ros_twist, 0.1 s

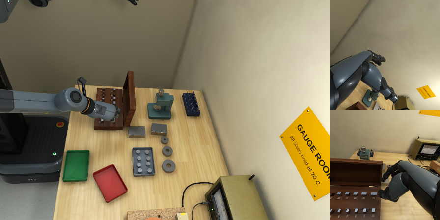R 491 -303 894, 21 47 -86, 95 -32 5, 14, tips 17 23 123, 25 63 124, 6 44 74, -13 40 66. L 538 58 1237, 53 -84 -10, -82 -54 18, 96, tips 17 13 122, 29 -106 124, 6 -107 125, -18 -107 121. Camera 482 -957 1674, 23 64 -73, 97 -13 19

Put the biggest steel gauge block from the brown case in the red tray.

right_twist: {linear: {x: 0.014, y: 0.016, z: -0.122}, angular: {x: 0.37, y: 0.41, z: -0.26}}
right_gripper: {position: 0.003}
right_thumb: {thumb_x: 0.000, thumb_y: 0.118, thumb_z: -0.026}
right_index: {index_x: -0.013, index_y: -0.104, index_z: -0.028}
right_middle: {middle_x: 0.000, middle_y: 0.000, middle_z: -0.022}
right_ring: {ring_x: 0.000, ring_y: -0.008, ring_z: -0.025}
left_twist: {linear: {x: 0.000, y: -0.001, z: 0.000}, angular: {x: 0.00, y: 0.00, z: 0.00}}
left_gripper: {position: 0.096}
left_thumb: {thumb_x: 0.000, thumb_y: 0.000, thumb_z: 0.000}
left_index: {index_x: 0.000, index_y: 0.000, index_z: 0.000}
left_middle: {middle_x: 0.000, middle_y: 0.000, middle_z: 0.000}
left_ring: {ring_x: 0.000, ring_y: 0.000, ring_z: 0.000}
